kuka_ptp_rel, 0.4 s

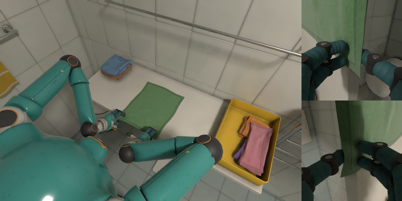R joints 95 41 -108 137 -162 94 -53, 410 -76 863, 76 6 -65, 65 3 76, 12, tips 0 -14 145, 12 15 146, -12 14 147. L joints 98 42 -116 141 -161 100 -43, 396 126 865, 77 5 -64, -64 -4 -77, 13, tips 0 15 145, 12 -15 146, -12 -14 146. Torso joints 462. Base. Camera 97 -316 1667, 48 37 -79, 59 -81 -2

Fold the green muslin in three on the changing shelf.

R: PTP_REL {A1 -0.09, A2 -0.25, A3 -0.24, A4 0.01, A5 -0.61, A6 0.57, A7 0.19}
R: GRIP(0.0)
R: SET_thumb({thumb_x 0.0, thumb_y 10.2, thumb_z -4.3})
R: SET_index({index_x 0.0, index_y -7.2, index_z -3.2})
R: SET_middle({middle_x 0.0, middle_y -8.2, middle_z -3.7})
L: GRIP(5.7)
L: SET_thumb({thumb_x 0.0, thumb_y 3.8, thumb_z 1.1})
L: SET_index({index_x 0.0, index_y -3.0, index_z 1.1})
L: SET_middle({middle_x 0.0, middle_y -3.1, middle_z 1.1})
